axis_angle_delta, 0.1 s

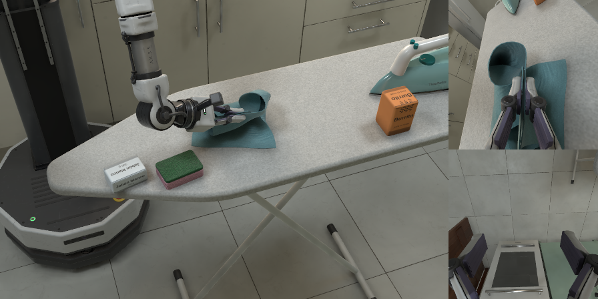R 680 -248 1124, 0 0 -100, 0 100 0, 96. L 608 432 951, -12 90 -42, 85 -13 -51, 3. Camera 1565 68 1917, -65 22 -73, 33 94 0

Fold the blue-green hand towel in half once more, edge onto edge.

right position: 0.0 0.0 0.0; rotation: 0.04 -1.00 0.01 0.1
left position: 0.1 -0.9 -1.0; rotation: -0.99 0.07 0.10 5.1; gripper: 0.0
